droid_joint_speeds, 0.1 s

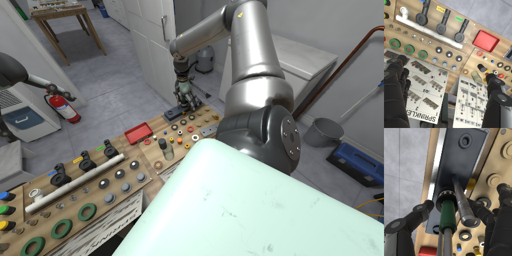R joints -46 121 10 87 -51 23 -69, 479 -574 65, 0 0 -100, -100 0 0, 46, tips 0 -33 144, 23 84 142, 0 31 146, -23 85 142. L joints 134 -14 -122 57 -83 58 -119, 557 -67 363, 0 0 -100, 0 -100 0, 126, tips 0 76 145, 23 -74 147, 0 -74 147, -23 -74 147. Torso joints 728. Camera 96 -67 620, 33 -52 -79, -84 -54 0

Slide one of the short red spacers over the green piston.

[0.00, 0.00, 0.00, 0.00, 0.00, 0.00, 0.00, 0.60, 0.000, 0.000, 0.000, 0.000, 0.025, -0.016, 0.000, 0.010, 0.000, 0.000, 0.026, -0.018, 0.00, 0.00, 0.00, 0.00, 0.00, 0.00, 0.00, 0.00, 0.000, 0.000, 0.000, 0.000, 0.000, 0.000, 0.000, 0.000, 0.000, 0.000, 0.000, 0.000, 0.000]
